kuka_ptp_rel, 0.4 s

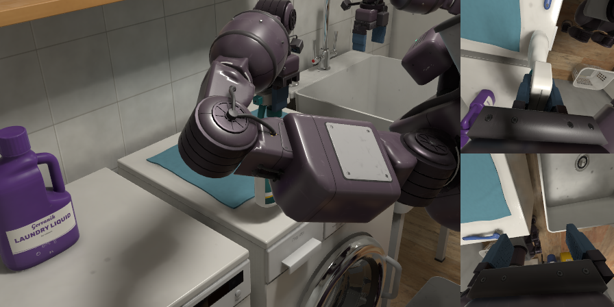R joints 119 96 -60 114 -70 103 -130, 621 -325 1101, 1 0 -100, 0 -100 0, 94. L joints -40 122 109 126 122 -103 -22, 498 255 1132, 1 1 -100, -100 0 -1, 24. Torso joints 96. Camera -145 1006 1544, 63 -61 -47, -71 -70 -4

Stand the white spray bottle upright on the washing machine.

R: PTP_REL {A1 -0.03, A2 0.12, A3 0.03, A4 0.05, A5 0.03, A6 -0.03, A7 -0.05}
L: PTP_REL {A1 -0.88, A2 -5.79, A3 -3.18, A4 -5.26, A5 -3.79, A6 -1.85, A7 -11.86}
L: GRIP(0.0)
